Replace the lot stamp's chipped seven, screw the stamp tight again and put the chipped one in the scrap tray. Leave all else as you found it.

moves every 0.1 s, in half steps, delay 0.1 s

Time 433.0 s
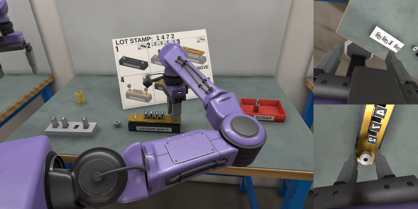C531 R510616423499600499467501594038e541582348 L383571427500600500597500526094e360533348

R500500500501420502500
R500498500501418502500
R500500500501418502500
R500500500500418500500
R500500500500418500500
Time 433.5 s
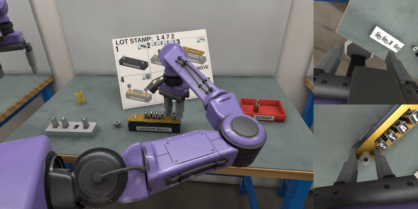C531 R510616422499600499423500563038e541582348 L383571427500600500597500526094e360533348

R500500500500418500500
R500500500500418500500
R500500500500418500500
R500498500500416500500
R500498500501416502500
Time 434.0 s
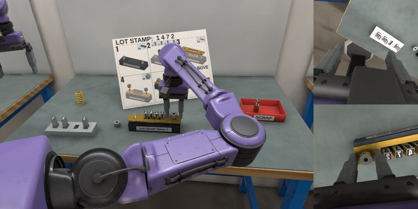C531 R510616423500600498401500511038e541582348 L383571427500600500597500526094e360533348

R500498500501416502500
R500500500501418502500
R500500500500418500500
R499500498500418500500
R499500498500418500500
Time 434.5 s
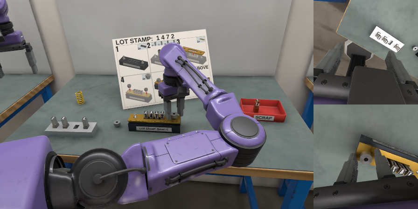C531 R511616423499600499411499454038e541582348 L383571427500600500597500526094e360533348

R500500500500418500500
R500500500501418502500
R500500500501418502500
R500500500501418502500
R500500500500416500500
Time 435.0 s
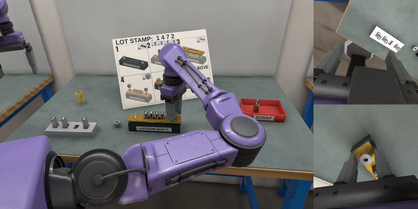C531 R511616423500600499451499413038e541582348 L383571427500600500597500526094e360533348

R500500500500416500500
R500500500500418500500
R499498498501418502500
R499498498501428502500
R499498498501450502500
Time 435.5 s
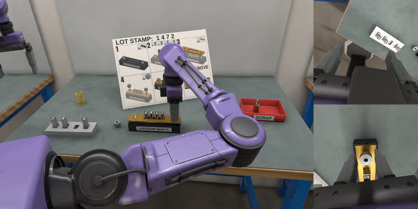C531 R511616423500600499507499400038e541582348 L383571427500600500597500526094e360533348

hold
R498500501
hold
hold
R500500500
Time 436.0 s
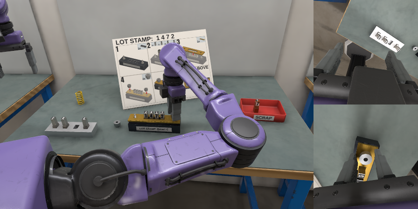C531 R510616423499600499528500404038e541582348 L383571427500600500597500526094e360533348

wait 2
R500500500502500499497
hold
R500500500500500500497
R500498500500500500497
R500500500500500500497
R500500500500500500497
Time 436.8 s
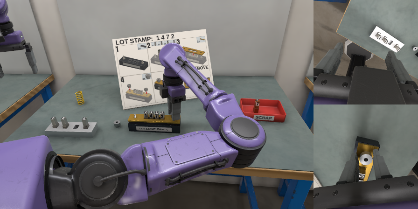C531 R511616423500600500528500404032e541582348 L383571427500600500597500526094e360533348

R500500500500500500497
R500500500500500500497
R499498498500500500497
R499498498500500500497
R500500500500500500497
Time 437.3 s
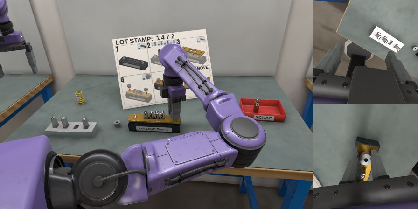C531 R511616423500600500528500404024e541582348 L383571427500600500597500526094e360533348

hold
R500500500500500500497
R500500500500500500497
R500500500500500500497
R500500500500500500497
R500500500500500500497
R500500500500500500497
R500500500500500500497
R500500500500500500497
R500500500500500500497
R500500500500500500497
R500500500500500500497
R500500500500500500497
R500500500500500500497
R500500500500500500497
R500500500500500500497
R500500500500500500497
R500500500500500500497
R500500500500500500497
R500500500500500500497
R500500500500500500497
R500500500500500500497
R500500500500502500497
R500500500499528498497
R500500500499560498500
R500500500499588498500
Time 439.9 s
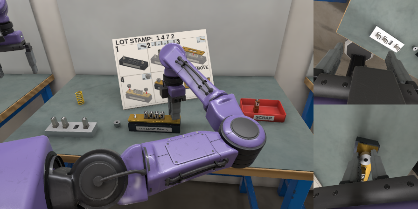C531 R511616423500600500525500403024e541582348 L382571427500600500597500526094e360533348

R500500500499600498500
R500500500499604498500
R500500500499606498500
R500500500499606498500
R500500500499606498500
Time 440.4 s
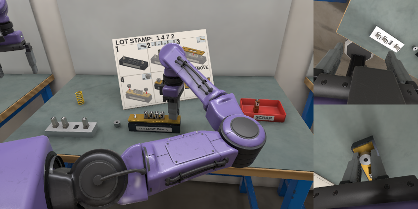C531 R511616423500600499461499408024e541582348 L383571427500600500597500526094e360533348

R500500500500606500500
R500500500500606500500
R498500501500608500500
R498500501499608498500
R499500498499608498500
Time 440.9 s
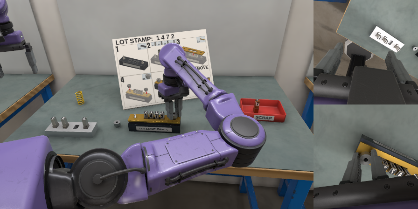C531 R511616423500600499409499459024e541582348 L383571427500600500597500526094e360533348

R499500498499606498500
R499500498500606500500
R499500498500606500500
R499500498500606500500
R499500498499606498500
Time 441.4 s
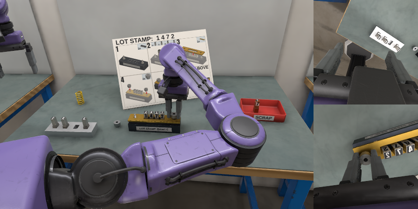C531 R510616422499600499405500533024e541582348 L383571427500600500597500526094e360533348

R497500500499606498500
R497500500499608498500
R498500501499606498500
R500498500500580500500
R500498500500548500500
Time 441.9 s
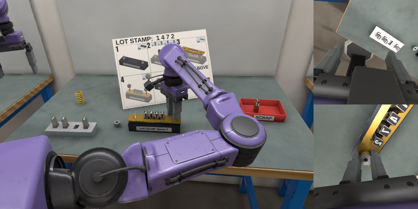C531 R510616423499600499453501588024e541582348 L383571427500600500597500526094e360533348

hold
hold
hold
hold
R500500500500500500515
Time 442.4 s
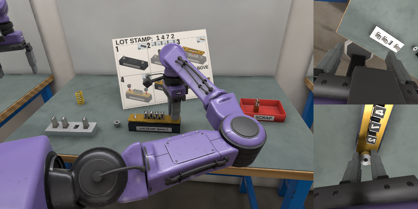C531 R510616423499600499471501596024e541582348 L383571427500600500597500526094e360533348

R500500500500500500514
hold
hold
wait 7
R499498498500490500500
R499498498500466500500
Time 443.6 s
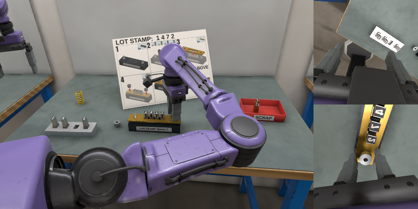C531 R510616423499600499472501596038e541582348 L383571427500600500597500526094e360533348

R499498498500442500500
R500500500500426500500
R500500500501420502500
R500500500501418502500
R500500500501418502500
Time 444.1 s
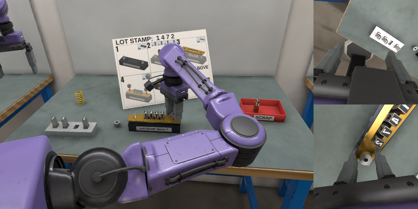C531 R510616422499600499439500579038e541582348 L383571427500600500597500526094e360533348

R500500500500418500500
R500500500500418500500
R500500500500426500500
R500500500500450500500
hold
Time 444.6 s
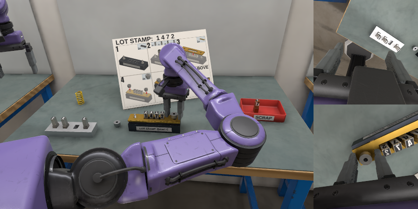C531 R510616423499600499406500534038e541582348 L383571427500600500597500526094e360533348

hold
hold
hold
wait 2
R500498500500500500497
R500498500500500500497
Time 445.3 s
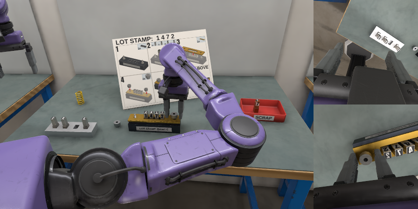C531 R510616423499600499403500523037e541582348 L383571427500600500597500526094e360533348

R500498500500500500497
R500500500
R500500500500500500497
hold
R500500500500500500497
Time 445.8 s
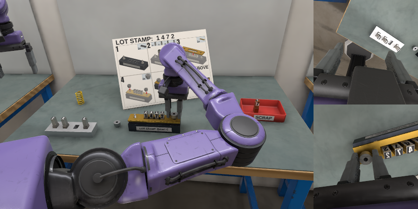C531 R510616423499600499403500523029e541582348 L383571427500600500597500526094e360533348

hold
R500500500500500500497
hold
R500500500500500500497
R500500500500500500497
R500500500500500500497
R500500500500500500497
R500500500500500500497
R500500500500500500497
R500500500500500500497
R500500500500500500497
R500500500500500500497
R500500500500500500497
R500500500500500500497
R500500500500500500497
R500500500500500500497
R500500500500500500497
R500500500500500500497
R500500500500500500497
R500500500500500500497
R500500500500500500497
R500500500500500500497
R500500500500500500497
R500500500500500500497
R500500500500500500497
R500500500500500500497
R500500500500500500497
R500500500500508500497
R500500500500516500497
R500500500500524500500
R500500500500528500500
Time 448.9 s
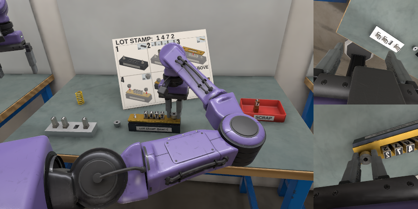C531 R510616423499600499403500526025e541582348 L382571427500600500597500526094e360533348

R499500498500530500500
R499500498500530500497
R499500498500528500497
R500500500500528500497
R500500500500528500497
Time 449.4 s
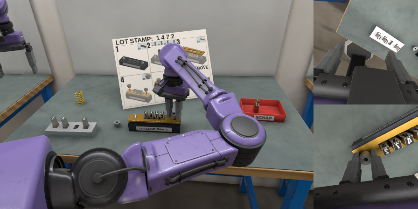C531 R510616423499600499411500545024e541582348 L383571427500600500597500526094e360533348

R500500500500530500497
R500500500500530500497
R500500500500498500497
hold
R500500500500486500497
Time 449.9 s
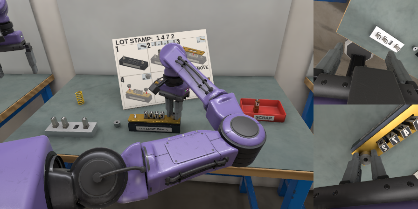C531 R510616423499600499419500559024e541582348 L383571427500600500597500526094e360533348

hold
hold
R500500500500500500514
hold
hold
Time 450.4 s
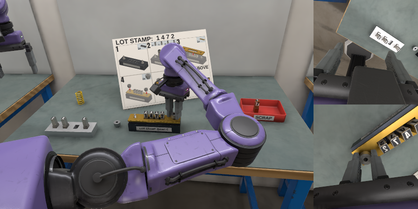C531 R510616423499600499416500555036e541582348 L383571427500600500597500526094e360533348

hold
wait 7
R500500500500490500500
R499500498500466500500
R499500498500442500500
R499498498500426500500
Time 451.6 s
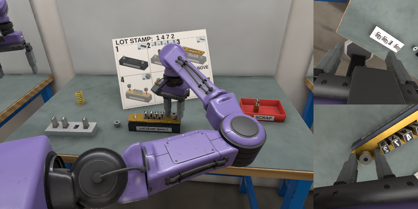C531 R510616423499600499412500547038e541582348 L383571427500600500597500526094e360533348

R500498500501420502500
R500498500501418502500
R500500500501418502500
R500500500500418500500
R500500500500418500500
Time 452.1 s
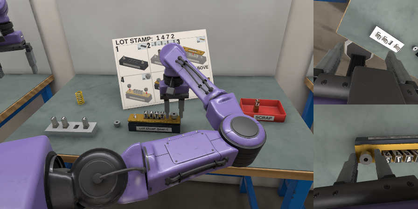C531 R510616423499600499400499492038e541582348 L383571427500600500597500526094e360533348

R500500500500428500500
R500500500500450500500
hold
R499500498
hold
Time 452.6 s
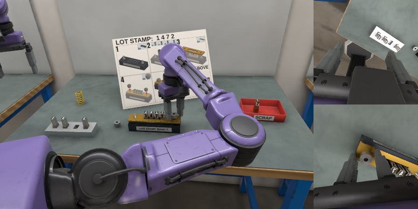C531 R511616423500600498411499455038e541582348 L383571427500600500597500526094e360533348

hold
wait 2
R500498500500500500492
hold
hold
R500500500500500500492
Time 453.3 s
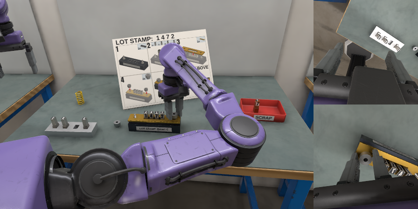C531 R510616423500600498411499455030e541582348 L383571427500600500597500526094e360533348

hold
R499500498500500500492
hold
hold
hold
R500500500
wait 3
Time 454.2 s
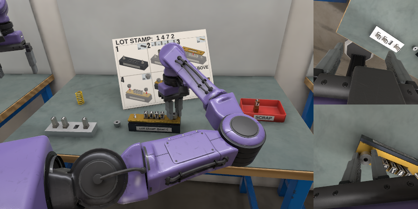C531 R511616423500600498411499455025e541582348 L382571427500600500597500526094e360533348

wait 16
R500500500500504500500
R500500500500512500500
R500500500500522500500
R500500500500528500500
R500500500500530500500
R500500500500528500500
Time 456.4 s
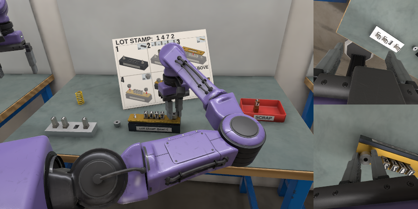C531 R510616423500600499406499465025e541582348 L382571427500600500597500526094e360533348

R500500500500528500500
R500500500500528500500
R500500500500528500500
R500500500500530500500
R500500500500530500500
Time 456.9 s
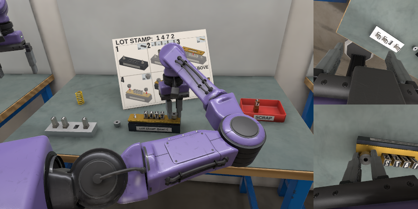C531 R510616423499600499401499484024e541582348 L382571427500600500597500526094e360533348

R500500500500530500500
R500500500500530500500
R500500500500532500500
R500500500500532500500
R500500500500532500500
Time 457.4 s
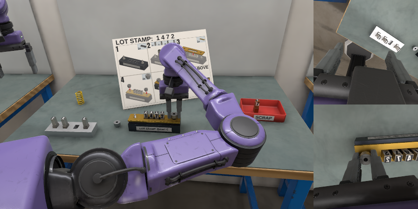C531 R510616423499600499400499504024e541582348 L382571427500600500597500526094e360533348

R500500500500530500500
R500500500500530500492
R500500500500494500500
hold
hold
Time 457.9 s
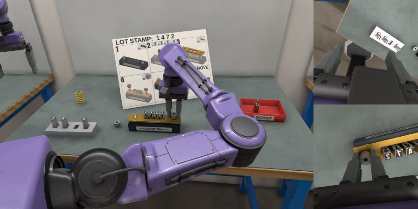C531 R510616423499600499401499517023e541582348 L382571427500600500597500526094e360533348

hold
hold
R500500500500500500515
R500500500500502500514
hold
